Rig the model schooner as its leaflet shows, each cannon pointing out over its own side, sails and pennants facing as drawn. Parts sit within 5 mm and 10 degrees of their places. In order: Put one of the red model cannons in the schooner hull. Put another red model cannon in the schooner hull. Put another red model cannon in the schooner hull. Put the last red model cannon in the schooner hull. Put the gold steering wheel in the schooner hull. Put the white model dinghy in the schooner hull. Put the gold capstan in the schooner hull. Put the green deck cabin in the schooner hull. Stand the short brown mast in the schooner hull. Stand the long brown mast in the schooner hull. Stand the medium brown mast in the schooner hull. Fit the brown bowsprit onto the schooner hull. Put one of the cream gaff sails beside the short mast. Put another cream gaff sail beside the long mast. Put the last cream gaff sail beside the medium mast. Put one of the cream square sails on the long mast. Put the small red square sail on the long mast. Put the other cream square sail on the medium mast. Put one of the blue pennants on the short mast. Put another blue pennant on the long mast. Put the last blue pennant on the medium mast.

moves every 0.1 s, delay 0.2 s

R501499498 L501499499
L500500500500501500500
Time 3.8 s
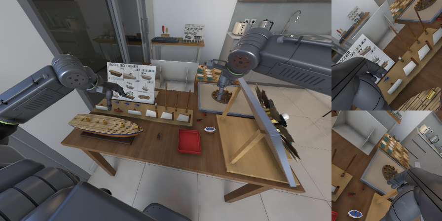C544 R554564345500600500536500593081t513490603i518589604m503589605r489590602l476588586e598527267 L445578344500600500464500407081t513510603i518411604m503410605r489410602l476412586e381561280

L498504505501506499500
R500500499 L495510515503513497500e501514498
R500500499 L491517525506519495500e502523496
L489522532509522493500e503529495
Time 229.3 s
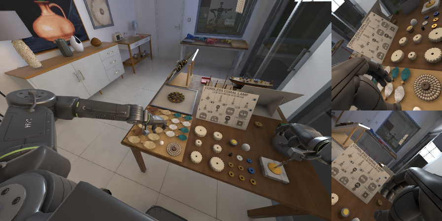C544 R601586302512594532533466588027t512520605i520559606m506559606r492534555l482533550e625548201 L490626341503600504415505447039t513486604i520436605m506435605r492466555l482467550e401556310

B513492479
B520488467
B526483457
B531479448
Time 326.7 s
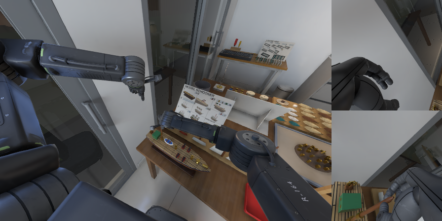C544 R493634355498600507475493597000t515528591i516544591m505537554r492536548l482534544e561578286 L471579356504600507537505407026t512479604i519441606m506441605r492466555l482467550e408520304

R501505498e497510497
R501505498
R501504498
hold
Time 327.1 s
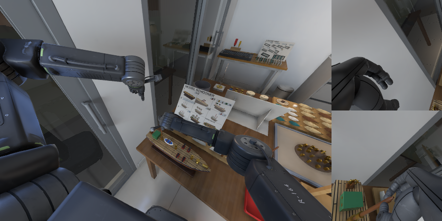C544 R493637355498600507475493597000t515528591i516544591m505537554r492536548l482534544e560582284 L471579356504600507537505407026t512479604i519441606m506441605r492466555l482467550e408520304

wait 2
Rt501503499i501497498
Rt500501500i500499500
Rt500499500i500501500
Rt500499500
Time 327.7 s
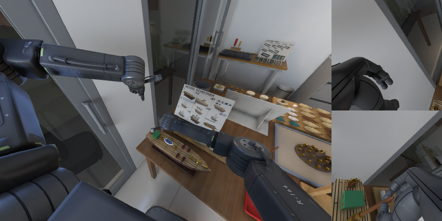C544 R493638355498600507475493597000t515528591i516545591m505537554r492536548l482534544e560583284 L471579356504600507537505407026t512479604i519441606m506441605r492466555l482467550e408520304

Rt500498499i500502499
Rt500497500i500502500
Rt500494500i499507500m500500501r500500501l500500501
Rt499492501i498511500m500500504r500500503l500499502
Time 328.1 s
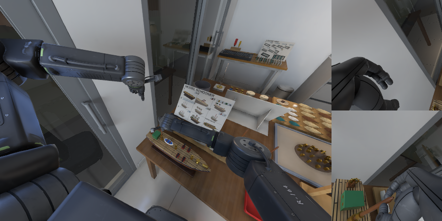C544 R493638355498600507475493597003t515527591i516546592m505537554r492536548l482534544e560583284 L471579356504600507537505407026t512479604i519441606m506441605r492466555l482467550e408520304

Rt499495500m500500505l501498503
Rt499499500m500500505r500498505
Ri500502500m500500504r500498503l500499502
Rt500501500r500499503
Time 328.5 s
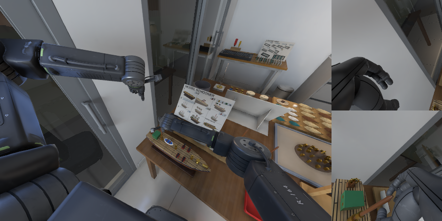C544 R493638355498600507475493597015t514519591i514557591m505537559r492535551l482533547e560583284 L471579356504600507537505407026t512479604i519441606m506441605r492466555l482467550e408520304

R501498498l500500501
R501489498l500500501
R502480499r500500501
R505475498500501500500l500500501
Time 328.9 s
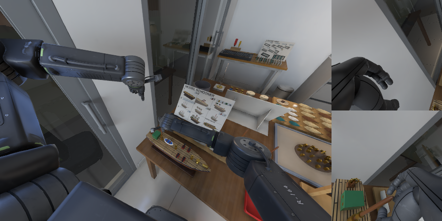C544 R493638355498600507475493597015t514520591i514558592m505537562r492534555l482532548e560583284 L471579356504600507537505407026t512479604i519441606m506441605r492466555l482467550e408520304

R511475498500503500500
R525478497500507500500
R540481497500511500500l500501501
R554487496500515500500e537492493
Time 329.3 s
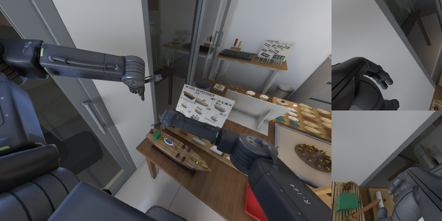C544 R495630355498600507477493597015t514520591i514558592m505537562r492534555l482532549e563580285 L471579356504600507537505407026t512479604i519441606m506441605r492466555l482467550e408520304

R563491495500518500500
R568494493499519500500
R570496492499519500500
R570497492499519499500
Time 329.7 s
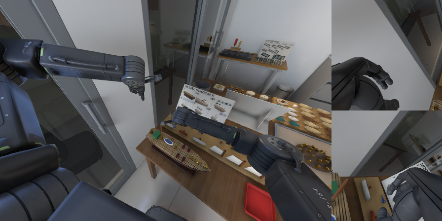C544 R513626354499600508494492600015t514520591i514558592m505537562r492534555l482533550e574578282 L471579356504600507537505407026t512479604i519441606m506441605r492466555l482467550e408520304

R570498493500519499500e536496481
R569498493500519499500
R570499492500519500500
R570499492499519500500
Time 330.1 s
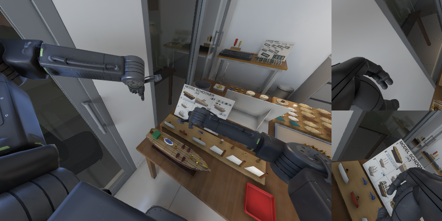C544 R537625352501600507517493598015t514520591i514558592m505537562r492534555l482533550e588578276 L471579356504600507537505407026t512479604i519441606m506441605r492466555l482467550e407521304

R570499492499519500500
R569499492500519499500e525495479
R569500491500518499500e523495479
R569500492500518499500e521494480
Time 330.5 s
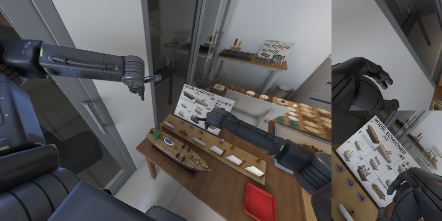C544 R557624350502600506536493593015t514520591i514558592m505537562r492534555l482533550e599577268 L471579356504600507537505407026t512479604i519441606m506441605r492466555l482467550e407521304

R569499493500518500500e518495481
R569499493500518500500e516495482
R569499492500518500500e514496483
R569499490500518499500e513496484
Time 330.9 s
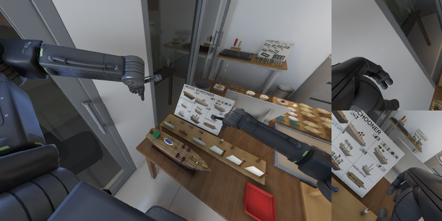C544 R584625347504600506557493582015t514520591i514558592m505537562r492534555l482533550e607575260 L471579356504600507537505407026t512479604i519441606m506441605r492466555l482467550e407521304

R569500489500518499500e511496486
R567501490500517499500
R561502491500516500500
R548505493500512500500
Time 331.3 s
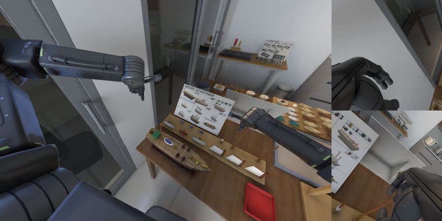C544 R608625344505600505573493568015t514520591i514558592m505537562r492534555l482533550e612573254 L471579356504600507537505407026t512479604i519441606m506441605r492466555l482467550e407521305

R533506494500509499500
R518505496
hold
hold
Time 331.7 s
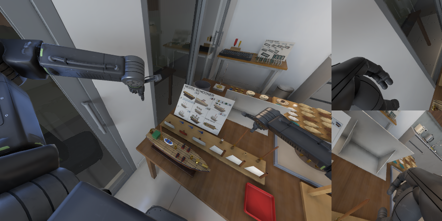C544 R623626342505600503582494557015t514520591i514558592m505537562r492534555l482533550e613573252 L471579356504600507537505407026t512479604i519441606m506441605r492466555l482467550e407521305

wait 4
R499499499
R498499499
hold
hold
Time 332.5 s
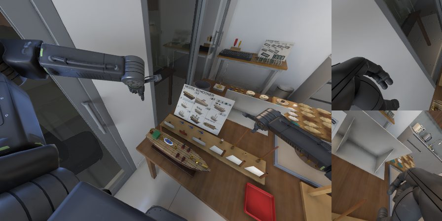C544 R624627342506600503582493557015t514520591i514558592m505537562r492534555l482533550e613574252 L471579356504600507537505407026t512479604i519441606m506441605r492466555l482467550e407521305

hold
R497507504501500500500
R494514510
R492521512
R493523510
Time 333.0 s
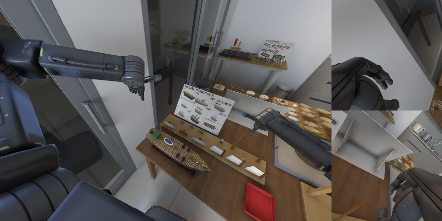C544 R624627343506600504582493556015t514520591i514558592m505537562r492534555l482533550e613574252 L471579356504600507537505407026t512479604i519441606m506441605r492466555l482467550e407521305

R495523505
R497520502
R499513499
hold
